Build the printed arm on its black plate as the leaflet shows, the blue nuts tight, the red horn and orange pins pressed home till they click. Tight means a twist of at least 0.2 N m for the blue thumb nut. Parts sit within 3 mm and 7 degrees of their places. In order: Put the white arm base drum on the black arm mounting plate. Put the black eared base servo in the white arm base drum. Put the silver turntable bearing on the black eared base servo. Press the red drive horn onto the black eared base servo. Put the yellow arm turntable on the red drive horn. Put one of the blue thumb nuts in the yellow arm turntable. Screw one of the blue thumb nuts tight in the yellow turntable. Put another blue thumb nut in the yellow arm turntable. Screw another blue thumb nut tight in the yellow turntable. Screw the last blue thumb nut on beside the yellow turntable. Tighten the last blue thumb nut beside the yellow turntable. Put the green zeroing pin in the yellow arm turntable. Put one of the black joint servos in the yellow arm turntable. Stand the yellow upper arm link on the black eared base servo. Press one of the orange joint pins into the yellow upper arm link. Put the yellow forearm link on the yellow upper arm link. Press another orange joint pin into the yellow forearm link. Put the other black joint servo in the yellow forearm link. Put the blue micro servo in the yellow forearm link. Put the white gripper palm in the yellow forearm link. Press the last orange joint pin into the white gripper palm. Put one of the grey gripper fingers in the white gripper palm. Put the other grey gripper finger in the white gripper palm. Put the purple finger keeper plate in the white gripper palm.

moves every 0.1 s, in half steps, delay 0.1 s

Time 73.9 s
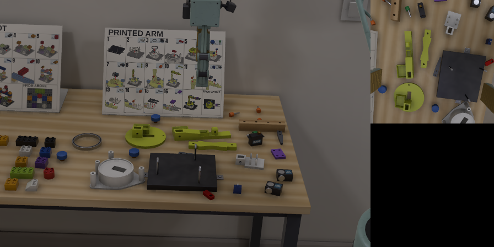C530 R523695658500600500498500400176e593551584

hold
R498492499
R495482496500500500494
R482488487500502500500
R461512474500502500491
R440538462500504500500
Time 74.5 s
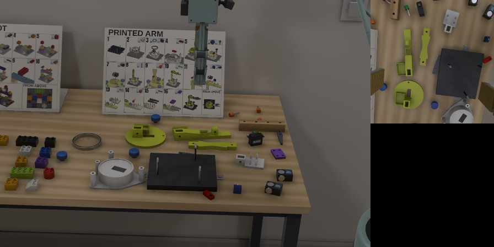C530 R520693656500600500497500400167e593550583

R425556451500506500489
R419564446500506500500
R415568445499504502489
R413566444499504502500
R413568444500506504490
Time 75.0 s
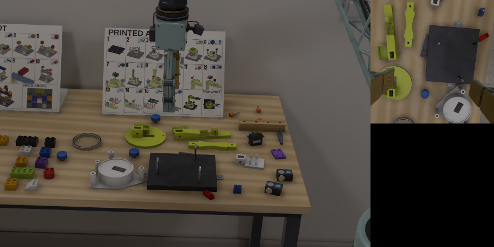C530 R499709643502600500492500400141e577557583

R412570443500506504500
R414568442498506504490
R414568442498506504500
R415566445500506504493
R420568449499504506500
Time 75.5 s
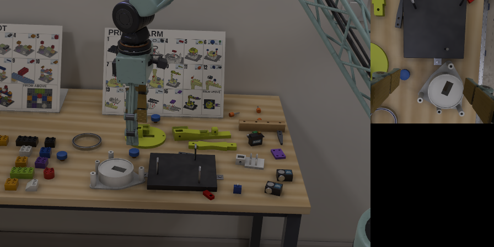C530 R475728627502600500486501401119e556569582

R432570456499504506500
R458560472
R482544487
R496524498
R499510502498500504500
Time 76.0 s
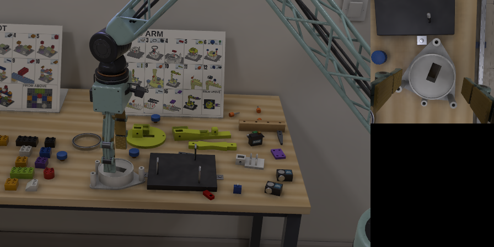C530 R462743619501600500483501401116e541580580

hold
hold
R502500501
R502514501
R502528501
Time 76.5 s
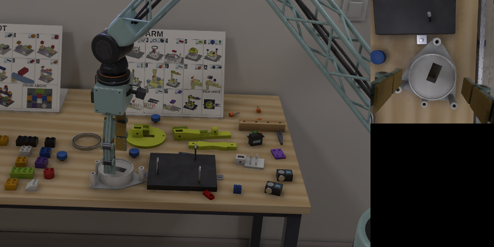C530 R462744619500600500483500401116e541580581

R500538500
R500538500
R500534500
R500530500
R500516500
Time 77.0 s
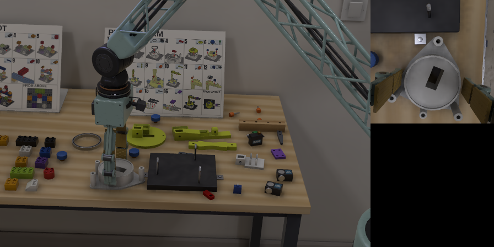C530 R463754619500600500483500401116e537585583

hold
hold
R500500500500500500472
hold
hold
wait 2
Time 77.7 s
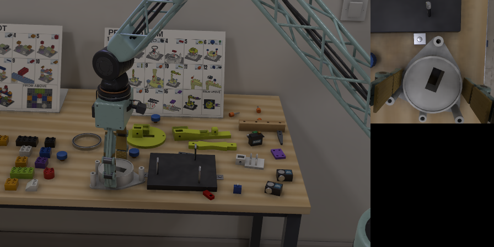C530 R463755619500600500483500401116e536586583

hold
hold
hold
hold
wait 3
R500482500
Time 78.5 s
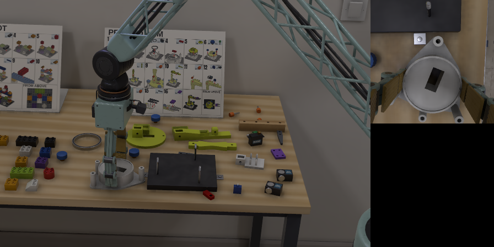C530 R463755619500600500483500401101e536586583

R502462501500502500500
R508436501500512500500
R514422502500524500500
R527424503500546500500
R542440504498566499500
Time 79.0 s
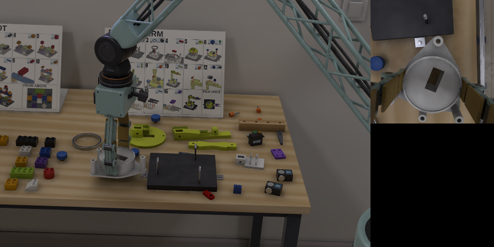C530 R464743620499600500474500404100e543578581

R549462504499576497500
R550472505499580497500
R550484507499582497500
R551488508499582497500
R552492506499584497500
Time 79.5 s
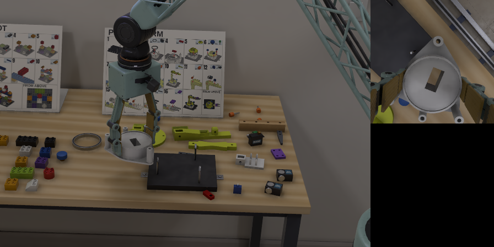C530 R477732621499600500416499445100e555568579

R553492504499584497500
R552494506499584497500
R552492506499584497500
R552492506499584497500
R552492506501584498500
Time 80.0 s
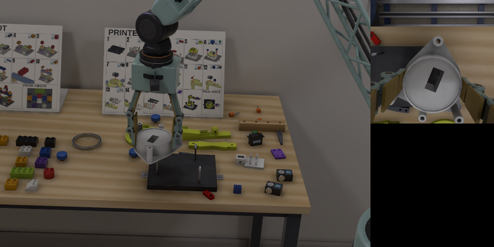C530 R491730622499600500403499524100e564563579

R552492506501584498500
R550492505499584497500
R550498507499582497500
R549508504499576497500
R536520503501560498500
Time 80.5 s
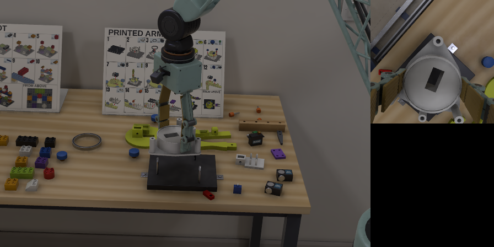C530 R506729624499600500451500587100e572558579

R519530502501532498500
R506528501
hold
R500502500500500500500
hold
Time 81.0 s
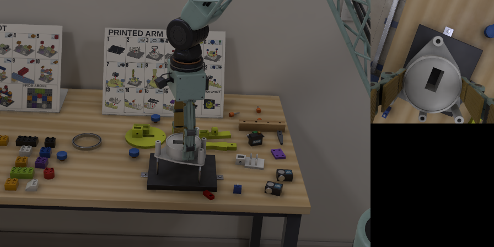C530 R511735624500600500477500597100e572559581

hold
hold
R500502500502500501500
R500504500
R500506500
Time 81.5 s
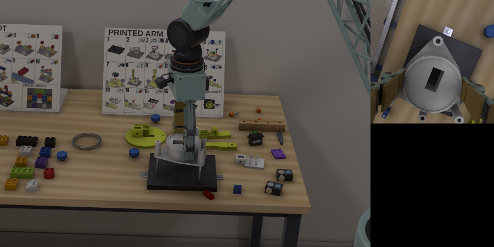C530 R511735624500600500478500597100e572559581

R500508500
R498510499
R500512500
R500516500
R500522500
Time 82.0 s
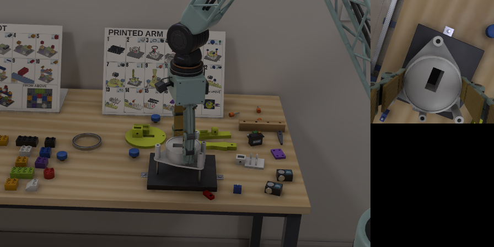C530 R511738624500600501478499597100e570560582

R500524500
R500516500
hold
hold
hold
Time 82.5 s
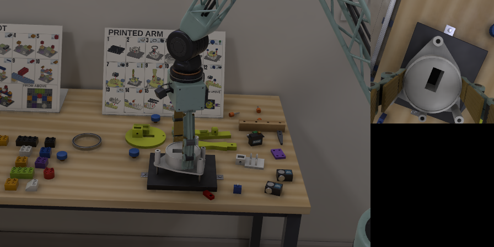C530 R510742624500600501478499597100e567562584

hold
R500502500
R500512500
R500524500
R500528500
R500528500
R500522500
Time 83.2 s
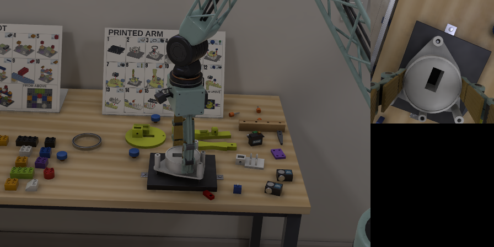C530 R510747624500600500478499597100e565564586

R500518500
hold
hold
R500500500
hold
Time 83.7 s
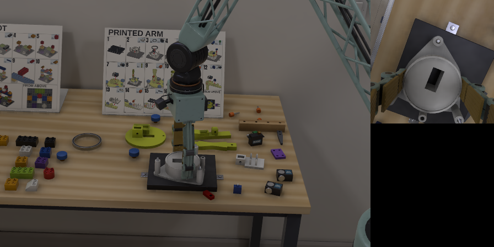C530 R511751624500600500478499597100e563567587

R500500500500500500510
R500500500500500500509
hold
hold
hold
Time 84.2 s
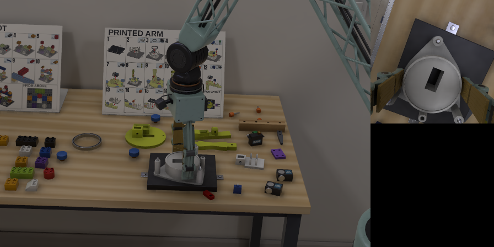C530 R511751624500600500478500597110e563567587

hold
R500484500
R500464500
R502440501
R507426508500500500490
R531430525
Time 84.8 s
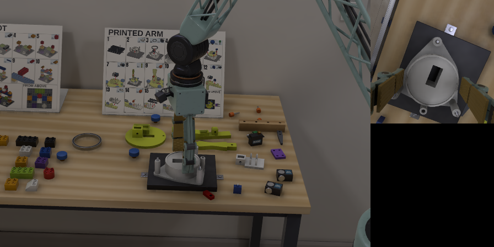C530 R511744624499600501478499597110e567563584

R556448547498496499476
R579478568498494499500
R594502579499494497472
R600512584499496497500
R602512585501496498483
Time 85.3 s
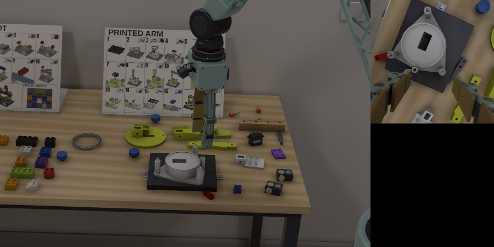C530 R527733638499600500474500597075e582556587

R603510588503494497500
R602512585504494495481
R600512584502494495500
R598512584502494495485
R589520575
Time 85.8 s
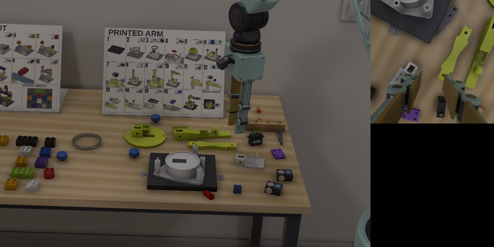C530 R555735661498600499469501595044e596557602

R572526559504496495500
R544534535
R517534512
R503524503
hold
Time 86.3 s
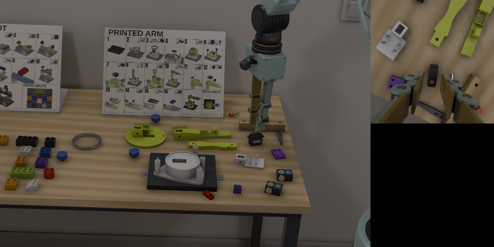C530 R570742673499600499466501594034e602562613

hold
hold
R500516500
R498530499
R497536501
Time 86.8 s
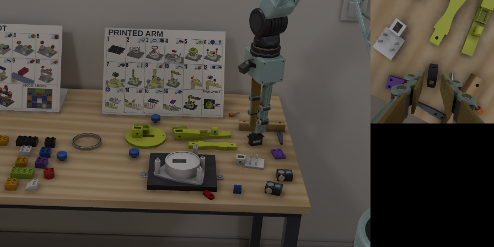C530 R571744673500600500466500594034e601563614

R500528500
R500516500
hold
hold
R500500500500500500466
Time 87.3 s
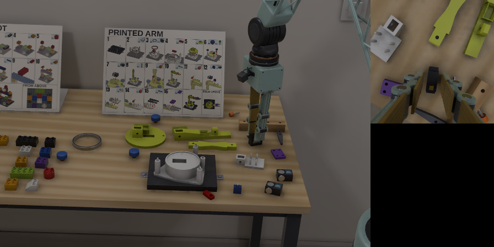C530 R570750673500600500466500594034e599566618

hold
hold
hold
hold
hold
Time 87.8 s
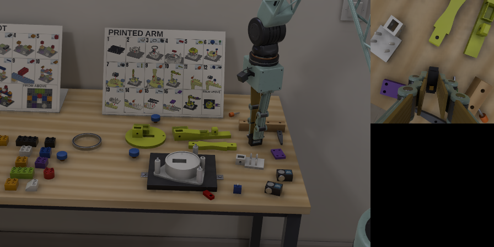C530 R570751673500600500466500594019e599566618

hold
hold
R500486500
R497468497
R480454482500504500500
R456452465500508500500
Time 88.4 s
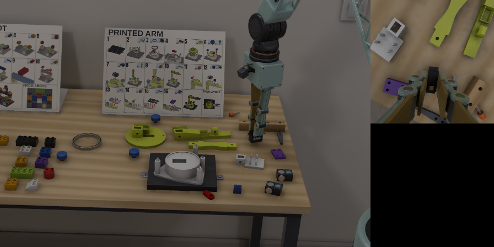C530 R570746673500600500466500594018e600564615

R430458445498512499500
R413466430497514501500
R405472424497514501500
R405470423497516501500
R404472422497516503500
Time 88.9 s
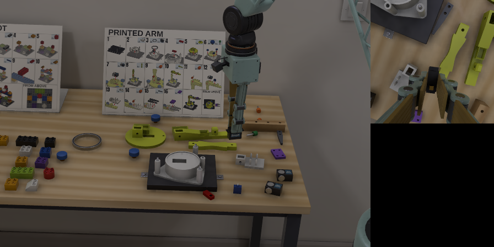C530 R548735656501600502479499598018e592558600

R404472422496516505500
R405470424496516505500
R405470423496516505500
R407476423496514505500
R410482427497514503500
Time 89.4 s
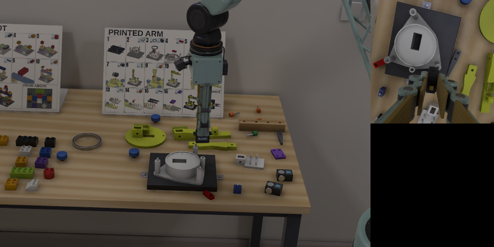C530 R522727635501600502494498600018e582555584

R429512444497512503500
R451542463497508503500
R475550482496504505500
R494538495
R502520501
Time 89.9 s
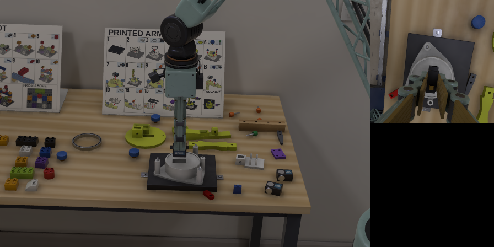C530 R508733624501600501502499600018e571559580

hold
hold
R499502502
hold
hold
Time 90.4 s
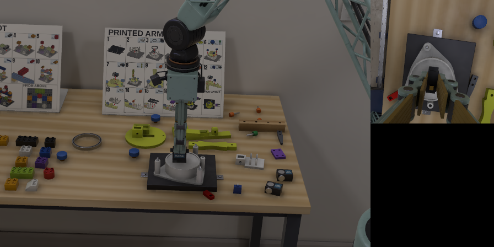C530 R508735624500600500502500600018e570560581

R500502500
R500506500499500497500
R500508500
R500508500
R500508500
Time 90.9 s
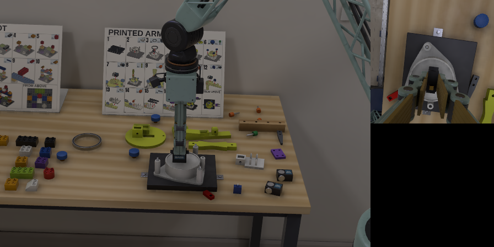C530 R508737624501600499502501600018e569561582

R500510500
R500512500
R500516500
R500520500
R500520500
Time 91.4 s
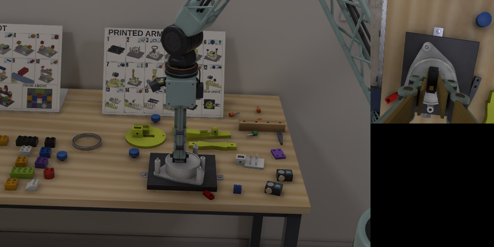C530 R508740624501600499502501600018e567562583

R500518500
R500516500
R500510500
hold
R500504500
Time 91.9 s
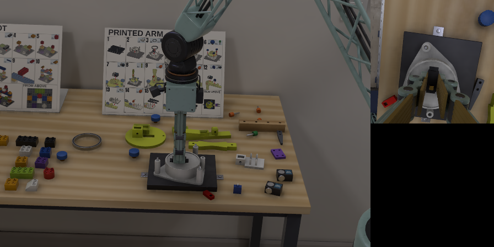C530 R508744624501600500502500600018e565564585

hold
R500504500501500498510
R500504500501500498509
hold
hold
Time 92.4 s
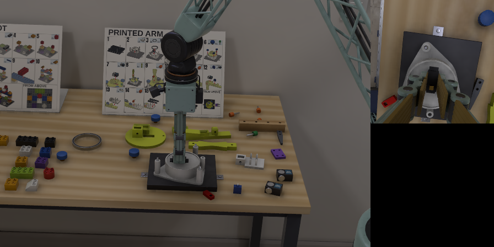C530 R508744624501600500502500600024e565564585

hold
hold
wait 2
R500484500
R497464501500498500504
R488442508500496500500
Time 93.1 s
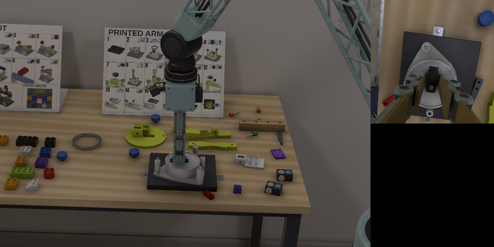C530 R508742624501600500502500600028e565564584

R469436519500494500516
R437460538498488499500
R407496555498482499516
R390522565500478500500
R390524565501476503517
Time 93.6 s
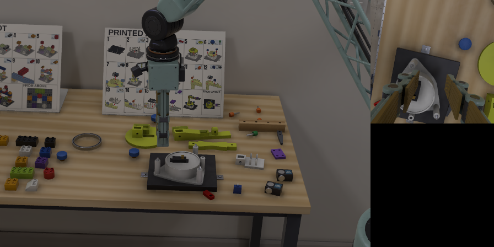C530 R492733634502600499491501600057e564565585

R387526568501476503500
R386530569500478504517
R385528567502478505500
R387528568504476506518
R386528565504476506500
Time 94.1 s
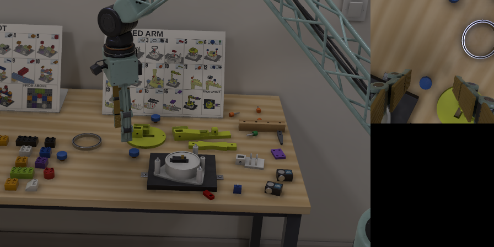C530 R462739652503600498469503595086e543587598

R387530566504478506514
R397534559504480506500
R414540551503482508500
R449542532
R479540513504496506500
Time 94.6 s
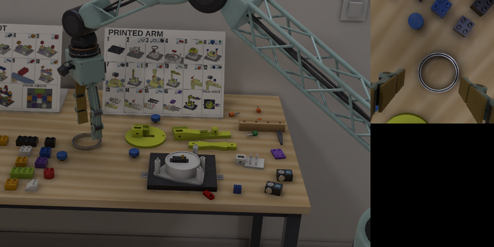C530 R436747668503600498452503587106e526614609

R495524502
hold
hold
hold
R498512499
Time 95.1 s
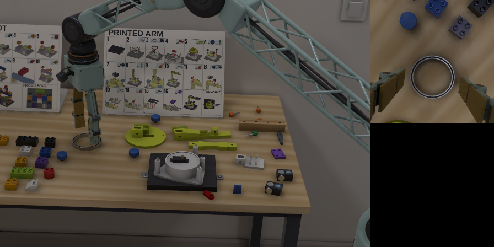C530 R435751669500600500451501587106e524618610

R498522499500502500500
R498528499
R500522500
R500512500
hold
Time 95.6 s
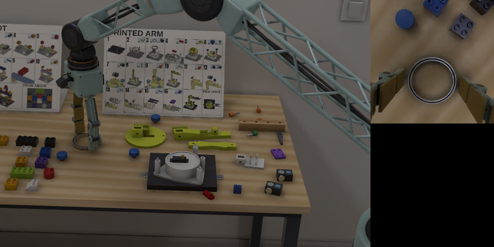C530 R435757669500600500451501587106e523620610

hold
R500502500502500501473
hold
R500500500
hold
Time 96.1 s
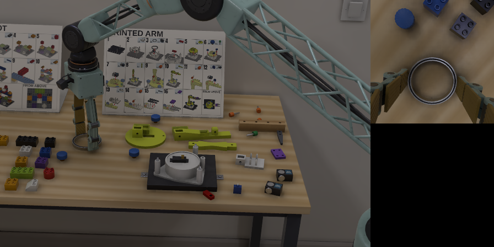C530 R435757668500600500451500587093e523620610

hold
hold
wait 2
R500482500
R506464496
R530450483
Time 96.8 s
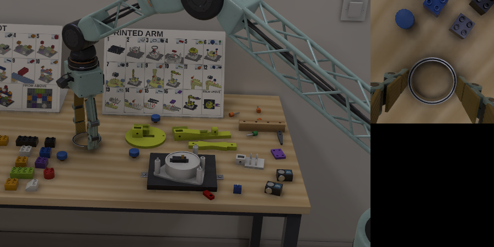C530 R435755668500600500451500587092e524619610

R557450466
R586456451498500499500
R606464440
R614468435
R616468431
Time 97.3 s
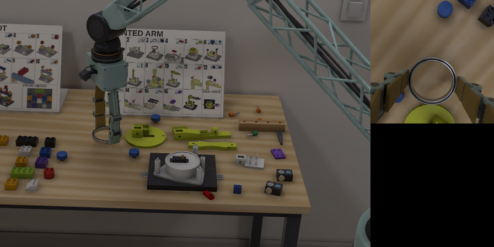C530 R456744656497600502451497587092e537596602

R615468433
R614468435
R614468435
R615470433
R613472434
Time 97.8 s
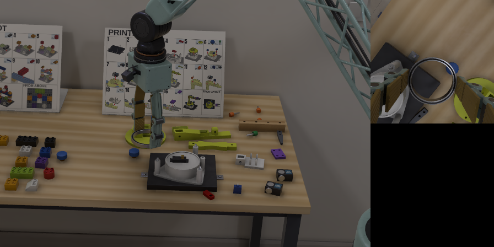C530 R487735638497600502451497587092e558571590

R609478437
R588506450
R561536466
R530550483
R510540493
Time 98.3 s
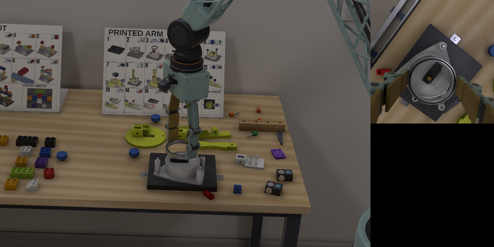C530 R510737624499600501451499587092e572559581

R500522500
hold
hold
hold
R500502500
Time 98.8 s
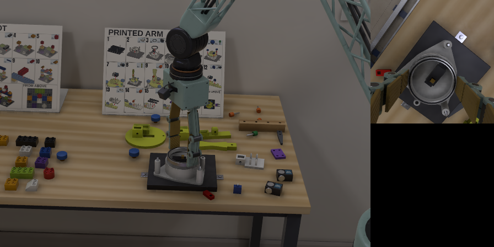C530 R511741624500600500451500587092e568562584

R498504499502500501500
R498506499
R500506500
R502508501
R500508500
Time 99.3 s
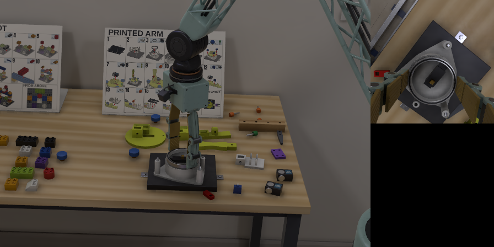C530 R510743624500600501451499587092e567562584

R500506500
hold
hold
R500500500500500500510
R500500500500500500508
hold
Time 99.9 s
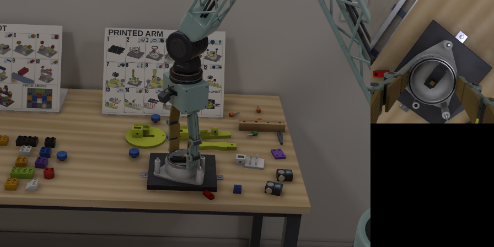C530 R510743624500600500451500587092e567563584

hold
hold
hold
R500484500
R502466496500496500491
R510452487500478500500
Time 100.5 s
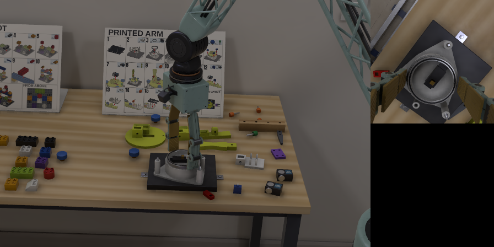C530 R510742624500600500451500587101e568562584

R520452476500454500477
R529470465500434500500
R532494457499422497482
R534512454499418497500
R536516453499416497480
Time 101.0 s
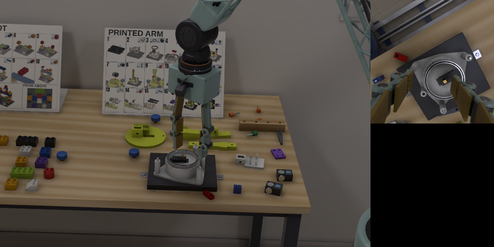C530 R516733617499600501417499555069e576555576

R538516454498416499500
R536518455498416499481
R535520456499416497500
R532528457499420497486
R528542462496432498500
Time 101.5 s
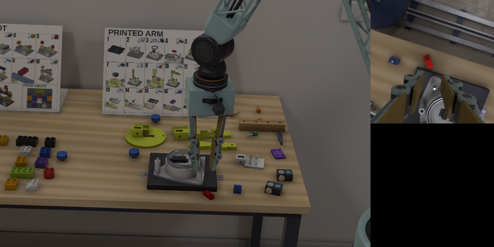C530 R526738604499600501403499477035e578552571

R525556469496448498500
R514554484498470499500
R505538494
R501520498498498499500
hold
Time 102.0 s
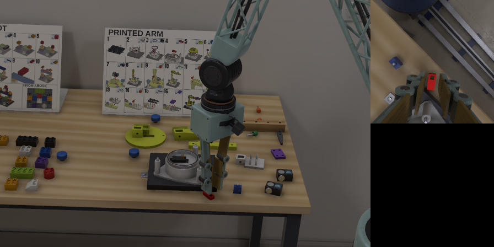C530 R531751597500600500420500440026e570557574

hold
hold
R502510501
R503520499
R500526500
